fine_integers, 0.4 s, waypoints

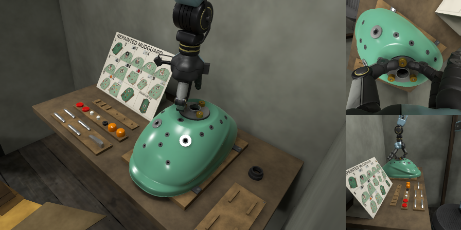R 690 -93 209, 0 -1 -100, 88 47 0, 19, tips 0 -23 158, 30 120 161, 0 20 160, -30 123 159. Base. Camera 148 -490 626, 64 52 -57, 66 -74 7
69004,-9316,20902,16125,26935,-76,1926,0,-2263,15810,3034,12044,16076,0,1993,15999,-3034,12293,15866,0,0,0

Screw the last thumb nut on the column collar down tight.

68871,-9201,20905,3827,31191,-63,1917,0,-2315,15811,3034,12540,15600,0,2011,15998,-3034,12475,15744,3,-1,-2
